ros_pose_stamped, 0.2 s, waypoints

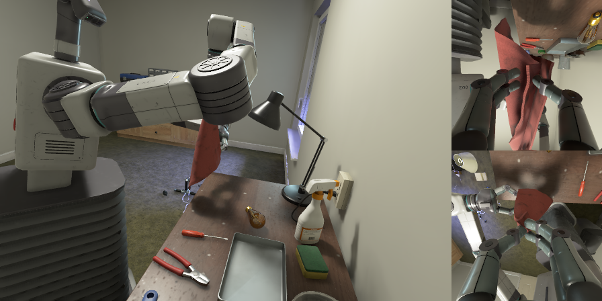R 479 -156 1153, 6 20 -98, -66 -72 -19, 0, tips 0 -8 145, 12 4 146, -12 4 146. L 529 -106 948, -66 -66 -37, 71 -71 0, 19, tips 0 18 145, 12 -18 147, -12 -18 147. Camera 49 -885 1297, 54 77 -35, 83 -54 9
right_pose: {position: {x: 0.4795, y: -0.1564, z: 1.1531}, orientation: {x: -0.929, y: 0.356, z: 0.007, w: 0.106}}
right_gripper: {position: 0.0000}
right_thumb: {thumb_x: 0.0000, thumb_y: -0.0083, thumb_z: 0.1452}
right_index: {index_x: 0.0115, index_y: 0.0039, index_z: 0.1461}
right_middle: {middle_x: -0.0115, middle_y: 0.0040, middle_z: 0.1462}
left_pose: {position: {x: 0.5286, y: -0.1058, z: 0.9477}, orientation: {x: 0.765, y: 0.318, z: -0.518, w: 0.214}}
left_gripper: {position: 0.0192}
left_thumb: {thumb_x: 0.0000, thumb_y: 0.0183, thumb_z: 0.1454}
left_index: {index_x: 0.0115, index_y: -0.0182, index_z: 0.1466}
left_middle: {middle_x: -0.0115, middle_y: -0.0177, middle_z: 0.1466}

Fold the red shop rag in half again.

right_pose: {position: {x: 0.4794, y: -0.1560, z: 1.1533}, orientation: {x: -0.929, y: 0.355, z: 0.006, w: 0.106}}
right_thumb: {thumb_x: 0.0000, thumb_y: 0.0202, thumb_z: 0.1272}
right_index: {index_x: 0.0115, index_y: -0.0181, index_z: 0.1339}
right_middle: {middle_x: -0.0115, middle_y: -0.0174, middle_z: 0.1339}
left_pose: {position: {x: 0.5305, y: -0.1082, z: 0.9471}, orientation: {x: 0.765, y: 0.318, z: -0.517, w: 0.214}}
left_gripper: {position: 0.0104}
left_thumb: {thumb_x: 0.0000, thumb_y: 0.0133, thumb_z: 0.1454}
left_index: {index_x: 0.0115, index_y: -0.0132, index_z: 0.1466}
left_middle: {middle_x: -0.0115, middle_y: -0.0127, middle_z: 0.1466}
